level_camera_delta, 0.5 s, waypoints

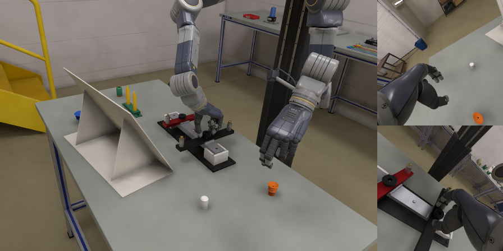R 87 552 922, 0 100 0, 81 0 59, 37, tips 15 21 124, 24 73 125, 6 73 125, -10 40 66, -21 39 59. L 233 440 626, 0 100 0, 68 0 74, 44, tips 15 -17 124, 23 -76 126, 6 -76 125, -10 -40 66, -21 -39 59. Base. Camera 635, 2 50 87, 100 -5 0

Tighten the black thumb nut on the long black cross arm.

R502500498501392499501t500500500m500501500r500500499l500500500 L500500500500500500501t500499500i500500500m500499500r500500500l500500499 B500500500
